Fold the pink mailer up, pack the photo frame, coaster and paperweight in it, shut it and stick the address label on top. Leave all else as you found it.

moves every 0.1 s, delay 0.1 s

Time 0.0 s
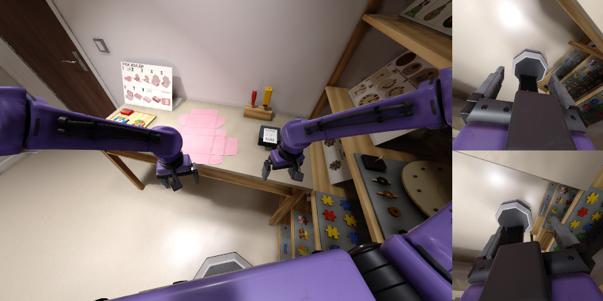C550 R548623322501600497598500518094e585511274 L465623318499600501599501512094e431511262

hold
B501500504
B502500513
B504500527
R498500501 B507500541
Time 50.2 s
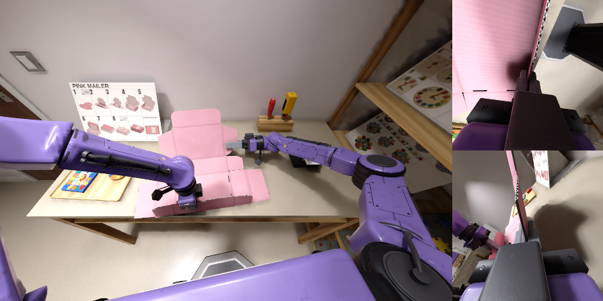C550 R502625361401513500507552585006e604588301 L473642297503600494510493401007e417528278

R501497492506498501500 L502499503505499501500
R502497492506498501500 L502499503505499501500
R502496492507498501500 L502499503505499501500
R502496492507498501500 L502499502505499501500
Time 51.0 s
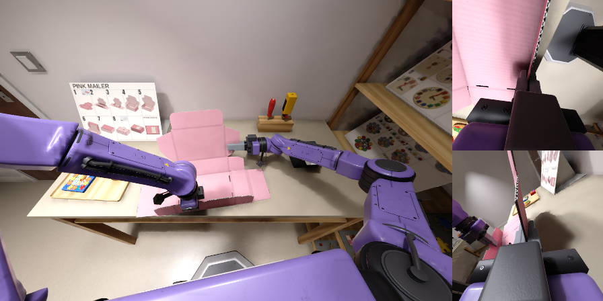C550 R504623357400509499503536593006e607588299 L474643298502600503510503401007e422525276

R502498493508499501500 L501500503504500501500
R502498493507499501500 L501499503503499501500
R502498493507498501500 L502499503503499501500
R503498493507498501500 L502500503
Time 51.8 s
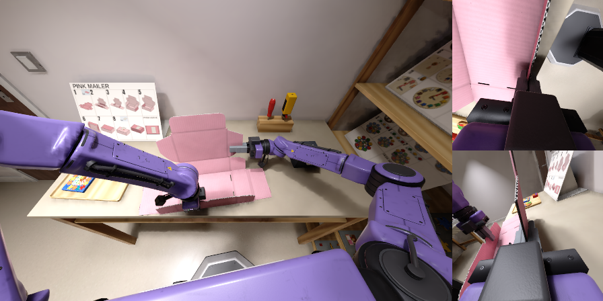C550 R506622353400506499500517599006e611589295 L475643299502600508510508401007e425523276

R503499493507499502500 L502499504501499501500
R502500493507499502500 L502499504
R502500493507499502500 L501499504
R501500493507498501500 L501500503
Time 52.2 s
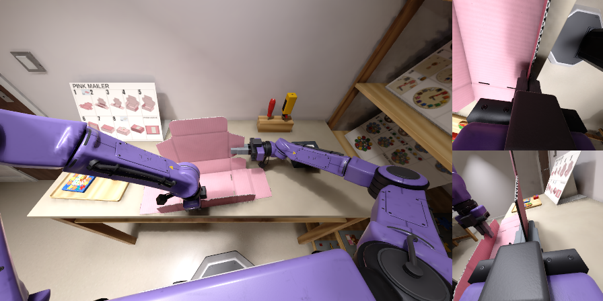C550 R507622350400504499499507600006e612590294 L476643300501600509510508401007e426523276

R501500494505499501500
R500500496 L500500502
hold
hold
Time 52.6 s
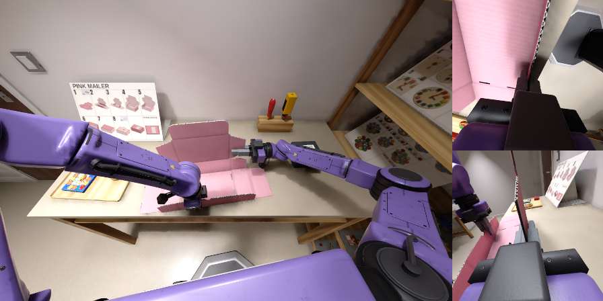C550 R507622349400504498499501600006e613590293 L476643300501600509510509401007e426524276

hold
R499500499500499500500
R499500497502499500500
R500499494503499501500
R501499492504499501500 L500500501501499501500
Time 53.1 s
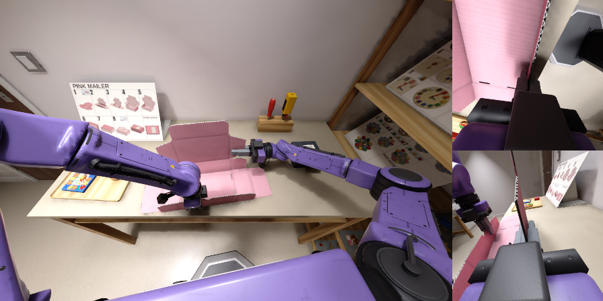C550 R507622348400503498498499600006e613590292 L476643300501600509510509401007e426524276

R501500492504499501500
R501500492504499501500 L500500500502499501500
R501501492503499501500
R501500493503499501500 L500499500
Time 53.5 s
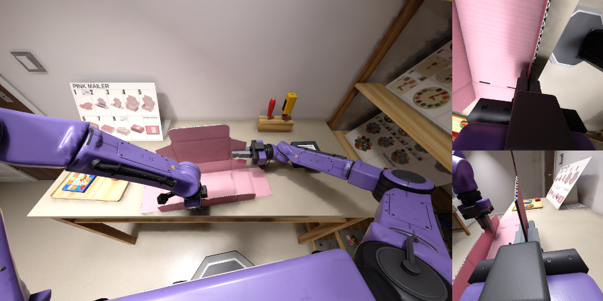C550 R508622346400503498497493600006e614590291 L476643300501599510510510401007e428523276

R501501492503499501500 L500499500501499500500e502499499
R501501492504499501500 L500500500
R501501491504499501500 L500500500501499500500
R501501492504499501500
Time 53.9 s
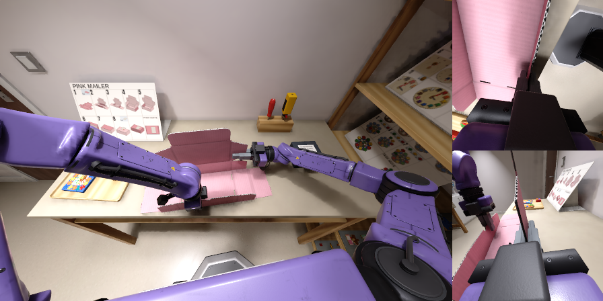C550 R508622344400502497497487599006e615590290 L477643300501599511510511401007e428522276

R501501492503499501500 L500500501502499501500
R501501492503499501500 L500500501
R501501492503499501500
R501502492504499501500 L500500500
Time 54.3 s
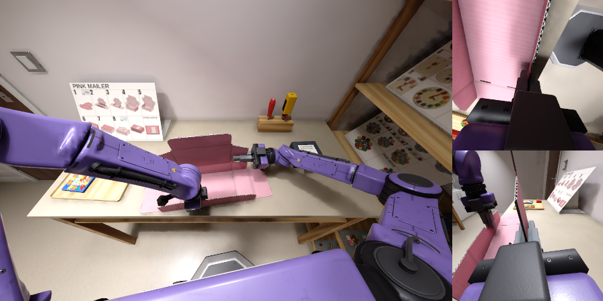C550 R509623341400502497497481598006e617590288 L477643300501599512510512401007e429522275

R501502492504499501500 L500500500501499500500
R501502492503499501500
R501502492503499501500 L499500500502499501500
R501502492503499501500
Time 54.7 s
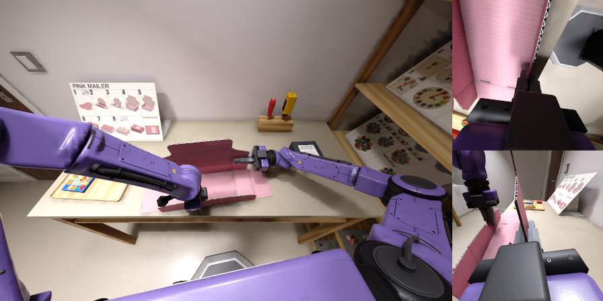C550 R509623339400501497497476597006e617590287 L477643300501599513510513401007e430521275

R501502492504498501500
R501502492503498501500
R500503492503499501500 L500500501501498500500
R500503492503499502500 L500500501502498500500
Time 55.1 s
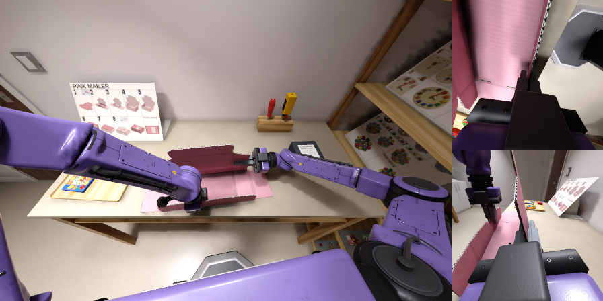C550 R510624336400501496496470595006e618590286 L477644300501599514509514401007e430521275

R500503493502499502500 Le506498498
L500500501
hold
R499501499499499500500
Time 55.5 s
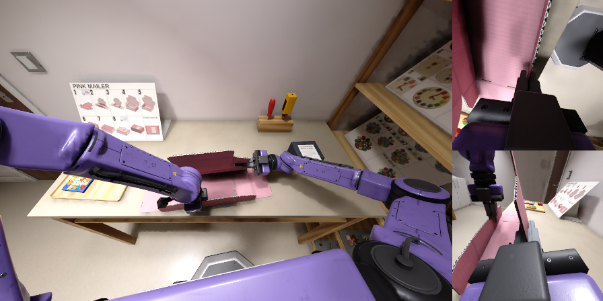C550 R510625335400500496496466594006e618591285 L477644300501599516510515402007e431520274

hold
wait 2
R499499503496499500500 L500500501499499501500
R498497507493498500506 L499499502498499500500
R497495512490498499500 L499500502498499500500
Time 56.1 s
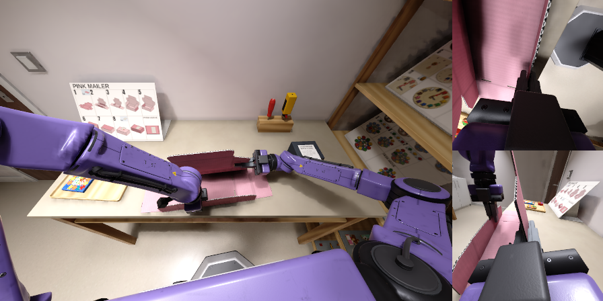C550 R510624336400500495495468595007e618591286 L477643300500599514510514401007e430521275

R497494514489498498515 L499500502497499500500
R496494516488498498508 L499500502496499499500
R497495517487498498517 L499499502496499499500
R496496518487498498500 L500499502496499499500
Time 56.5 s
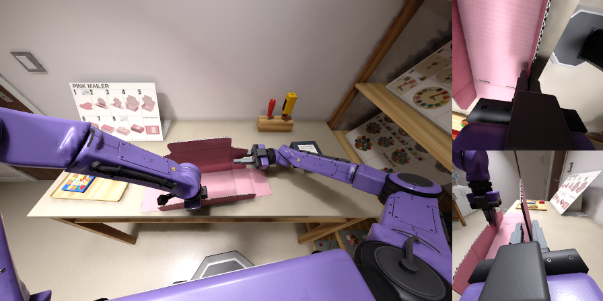C550 R509622341400502492492483598025e615590290 L476643301501599510510510401007e427523276

R497498518487499498535 L500499501496499499500
R497499517488499498500 L501500501496500499500
R498499516489499498514 L500500501496500499500
R498500514491499498500 L500500501496500499500
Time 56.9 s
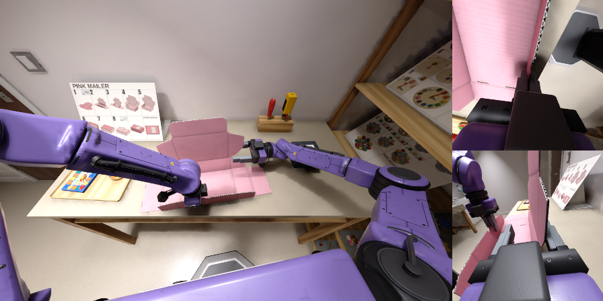C550 R508621348401503490490499599075e611590295 L476643301502600505510505401007e424525277

R498500512492499498500 L500500501
L500500501498499500500
R500500503
hold
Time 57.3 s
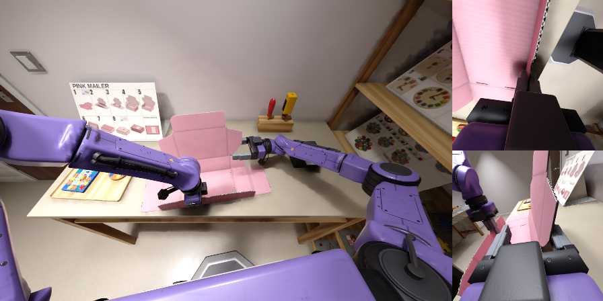C550 R507621351401504489489506599075e609589297 L477643301502600502511502401007e423527278

hold
hold
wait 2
R499501502498500500503
R498502504496500499508
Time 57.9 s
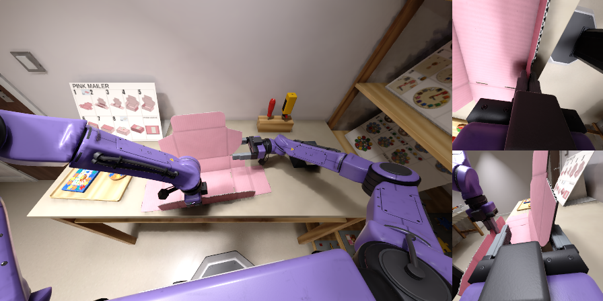C550 R507621351401504489489506599078e609589297 L476643301502600502511502401007e423527278

R497502506494500499500
R497502507493500499505
R497502508492500499500
R498503508492500499504
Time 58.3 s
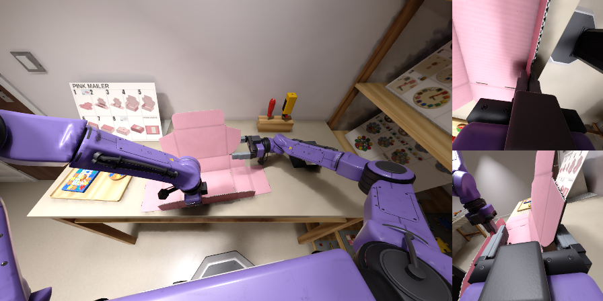C550 R507622353401504489489515598088e607590299 L476643301502600502511502401007e423527278

R498503507493500499500
R498503506494500499500
hold
hold
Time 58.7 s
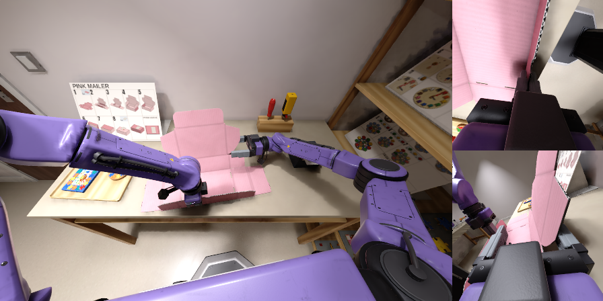C550 R506623356401504488489523597092e604590301 L476643301502600502511502401007e423527278

hold
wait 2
R500500503497501499500
R499501507494502498500
R498503510491503497500
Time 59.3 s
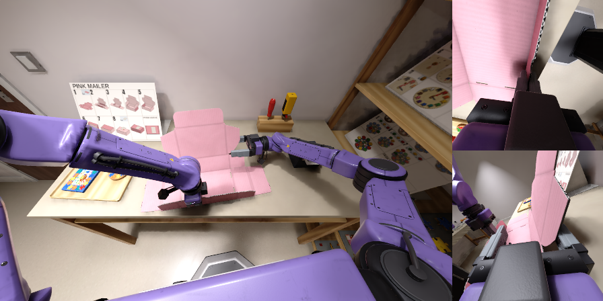C550 R506623357401505489491526596092e604590301 L476643301502600502511502401007e423527278

R498504511489503497500
R498505511488504497500
R498505511487504496500
R498506511488504496500
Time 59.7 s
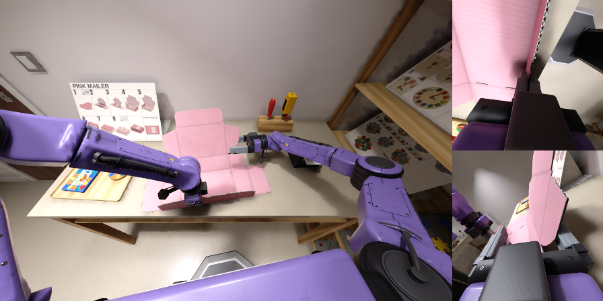C550 R505624361401507493496541591092e602589302 L476643301502600502511502401007e423527278

R499505511488504496500
R499505509490504496500
R499505507492503496500e499500501
R499503505495502498500
